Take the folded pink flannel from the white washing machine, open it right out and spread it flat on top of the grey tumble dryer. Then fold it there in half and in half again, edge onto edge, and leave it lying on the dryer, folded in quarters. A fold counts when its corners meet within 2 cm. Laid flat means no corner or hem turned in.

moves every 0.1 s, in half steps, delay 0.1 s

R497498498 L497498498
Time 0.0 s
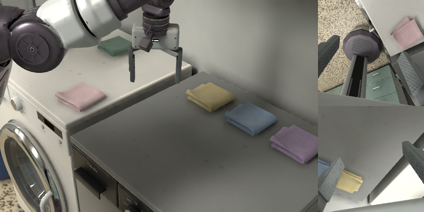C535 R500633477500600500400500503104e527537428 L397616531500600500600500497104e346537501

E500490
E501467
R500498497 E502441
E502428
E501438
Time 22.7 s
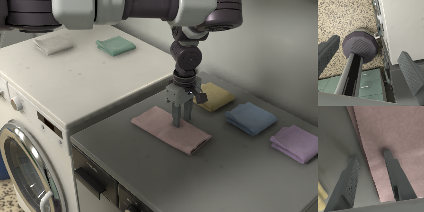C535 R520682495500600500434500425041e531572449 L365596541500600500597500525104e325513496

R496500495501500498494
R495500494501500498487
R494500491
R495500494500500500486
R495502494e498496506
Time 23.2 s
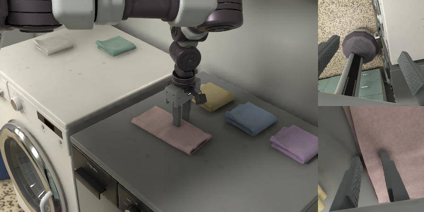C535 R520683494500600500434500425026e531572448 L365596541500600500597500525104e325513495

R493502492500500500490
R493500492
R493500492500500500492
R495502494
R493502492
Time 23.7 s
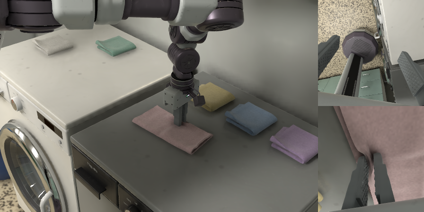C535 R518683493500600500434500425008e531571448 L365596541500600500597500525104e325513495

R493502492501500498495
R493502492
hold
hold
hold
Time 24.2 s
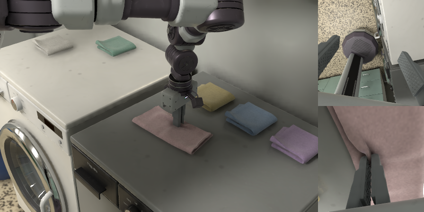C535 R517684491501600501434501425004e531571447 L365596541500600500597500525104e325513496

R498498496
R490478487
R479460475
R465458459
R455472447
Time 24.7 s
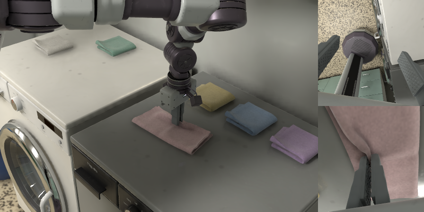C535 R515679489501600501434501425004e533569443 L365596541500600500597500525104e325513495

R450486443
R448496442
R448500442
R452500444
R467498463
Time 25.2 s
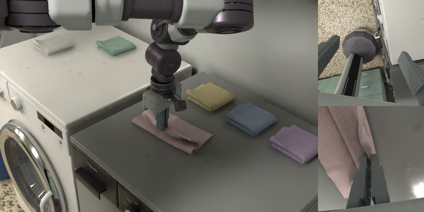C535 R503677475501600501434501425004e535569437 L365596541500600500597500525104e325513496

hold
hold
hold
hold
hold
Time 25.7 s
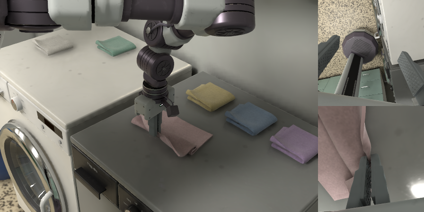C535 R500677472500600500434501425004e535569437 L365596541500600500597500525104e325513496

hold
hold
R495498494500472500500
R493498492500444500500
R492496491500430500500
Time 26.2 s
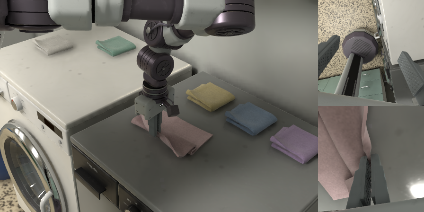C535 R500677471500600500443500418004e535569437 L365596541500600500597500525104e325513496

R492496491500430500500
R491496488500430500500
R493496490500434500500
R495496494500456500500e501492506
R498498496500482500500e498494509
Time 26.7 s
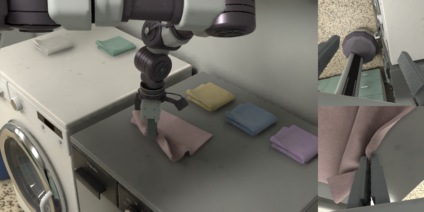C535 R498676470500600501498501400004e535568436 L365596541500600500597500525104e325513496

R498498499
hold
hold
hold
hold
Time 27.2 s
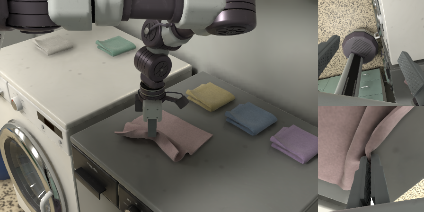C535 R498676469500600501502501400004e535568436 L365596541500600500597500525104e325513496

hold
hold
hold
R494498495500534500500
R492498491500570500500
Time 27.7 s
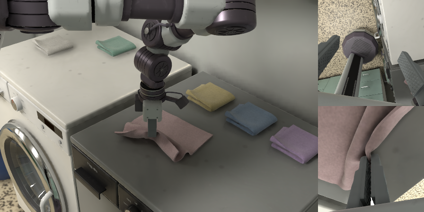C535 R498676469500600501500501400004e535568436 L365596541500600500597500525104e325513496

R490498490500590500500
R490498490500590500500
R487500488500586500500
R481502481500576500500
R471514469500540500500
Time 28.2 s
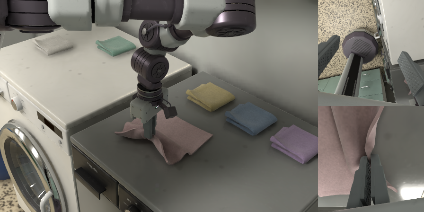C535 R496676467500600500433500425004e535569436 L365596541500600500597500525104e325514495

R462524457500504500500
R460532453500482500500
R467530461500476500500
R479518475
R491506488500492500500
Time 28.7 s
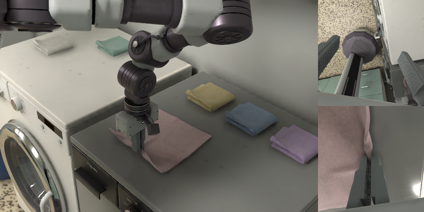C535 R488683458500600500433500425004e533574439 L365596541500600500597500525104e325514496

hold
hold
hold
hold
R497498498500500500510
R495496496
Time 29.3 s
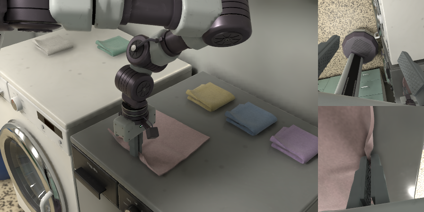C535 R488683458500600500435500424005e533574439 L365596541500600500597500525104e325514496

R494494495500500500521
R495490494
R493486492500500500517
R493474492
R495460494500500500506
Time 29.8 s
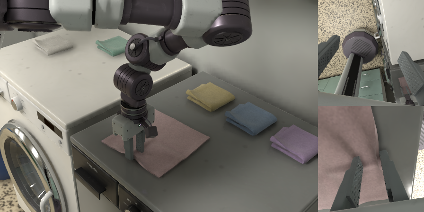C535 R487681456500600500434500424037e534573438 L365596541500600500597500525104e325514496

R503446502
R517444520
R542464551
R564488575
R576504589
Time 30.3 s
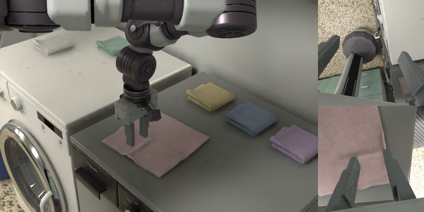C535 R492671463500600500435500424039e535567434 L365596541500600500597500525104e325514496

R579506591e497490525
R578504593
R578502593501500498503
R577502587
R573502584501502498500
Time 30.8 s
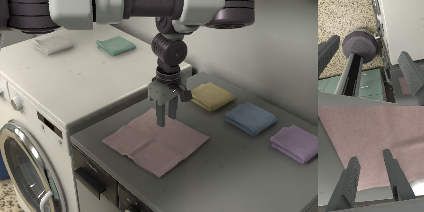C535 R512672486499600499435499424042e534567442 L365596541500600500597500525104e325513496

R547502554
R517500520
hold
hold
hold
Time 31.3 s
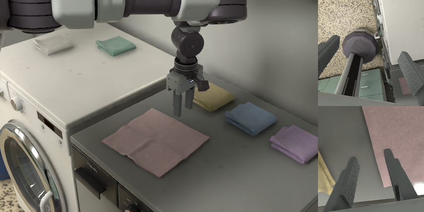C535 R520673495500600500434500425042e532567446 L365596541500600500597500525104e325513495

hold
hold
R495520496
R492540494
R492546491500498500500
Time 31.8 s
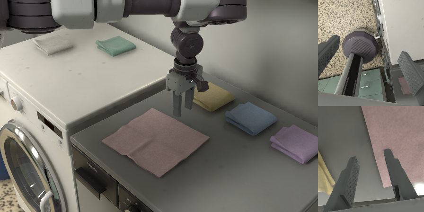C535 R520674495500600500434500425042e532568447 L365596541500600500597500525104e325513496

R492540494
R495528494
R495516496
hold
R498502499
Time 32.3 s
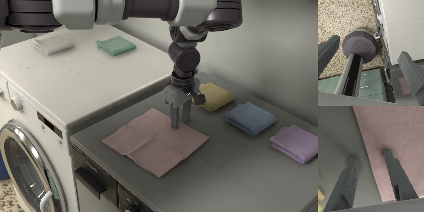C535 R519683494500600500435500424042e531572449 L365596541500600500597500525104e325513495

hold
hold
R496502495500502500491
R494504491501502498483
R494504491
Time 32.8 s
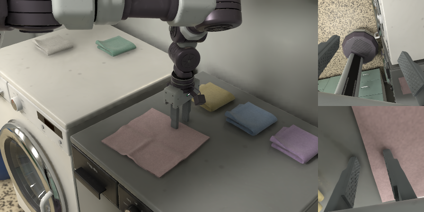C535 R519683494500600499434499425038e531572449 L365596541500600500597500525104e325513496

R494504491503500500483
R493504492
R493502492500500500491
R492502491
R492502491500500500494
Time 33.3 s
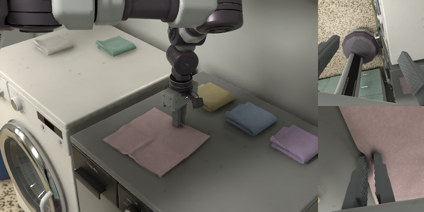C535 R517685492500600500434500425010e531572448 L365596541500600500597500525104e325513495

R492502491500500500495
R493504492
hold
R496502495
hold
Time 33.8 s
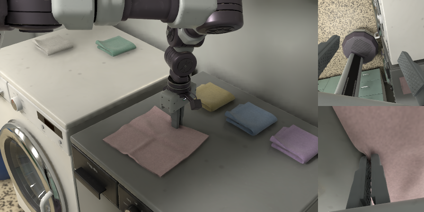C535 R516685491500600500434500425004e531572447 L365596541500600500597500525104e325513496

R496498495500500500490
R493478490
R486458482
R476454472
R464466461
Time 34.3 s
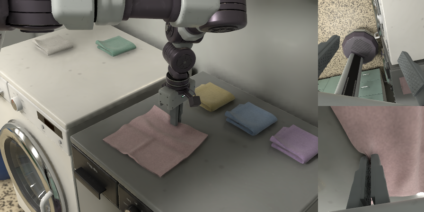C535 R514679488500600500434500425004e533570443 L365596541500600500597500525104e325513495

R457480453
R457490451
R457498451
R457500451
R455500450
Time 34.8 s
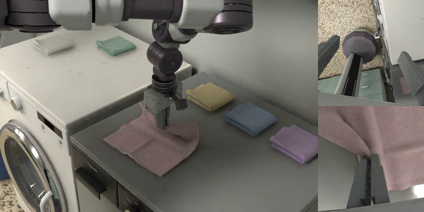C535 R504677477500600500434500425004e534569438 L365596541500600500597500525104e325513496

R457498451e502496497
R471498466
hold
hold
hold
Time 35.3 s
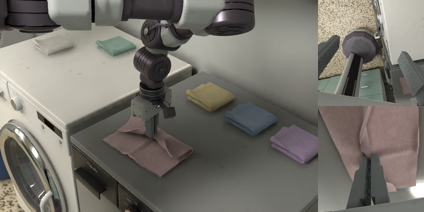C535 R498677470500600500434500425004e534569437 L365596541500600500597500525104e325513496

hold
hold
hold
R494498495
R479500482
R461504466501502498500
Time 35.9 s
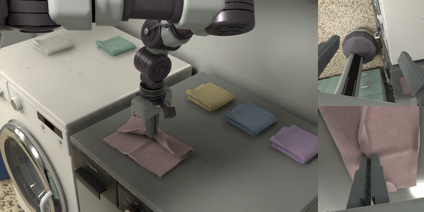C535 R498677470500600500434500425004e534569437 L365596541500600500597500525104e325513496

R449508455
R452514454
R461524461
R470530470
R483520483
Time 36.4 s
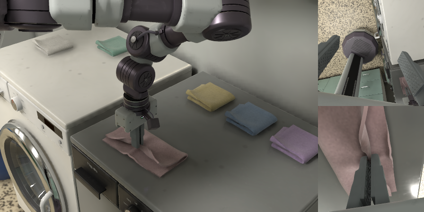C535 R487681460501600500433501426004e533574441 L365596541500600500597500525104e325513496

hold
hold
hold
hold
R496496495500500500510
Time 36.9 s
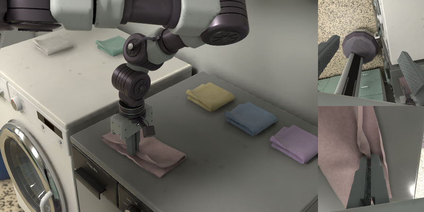C535 R486683459500600500433500426004e533574441 L365596541500600500597500525104e325513496

R495492494500500500524
R493490492
R493488492500500500526
R493478492
R493464492500498500512
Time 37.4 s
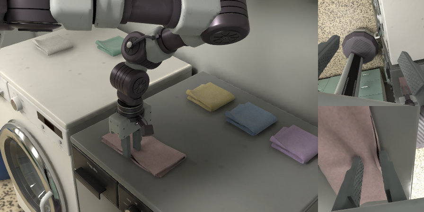C535 R485680457500600500433500426036e533574441 L365596541500600500597500525104e325513496

R499446492500492500500
R507440488500480500500
R525458483500454500500
R540486480500430500503
R552502476498416499500
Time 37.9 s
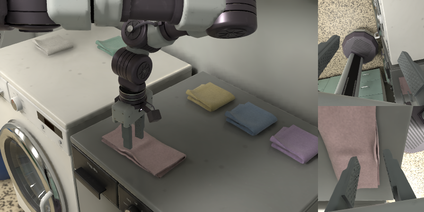C535 R488670455500600500451500413041e535568434 L365596541500600500597500525104e325513496

R554504478500414500500
R553504479500414500500
R551504478500412500503
R551502478500412500500
R551502478500412500500
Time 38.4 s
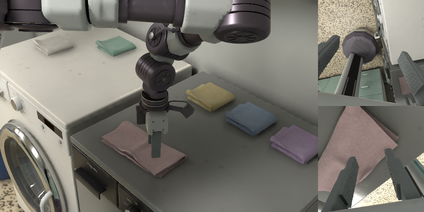C535 R503672450500600500531500405046e537562416 L365596541500600500597500525104e325513496

R552502476500414500500e497486450
R548502478500418500500e497490458
R531502485500446500500
hold
R500498497501496498500
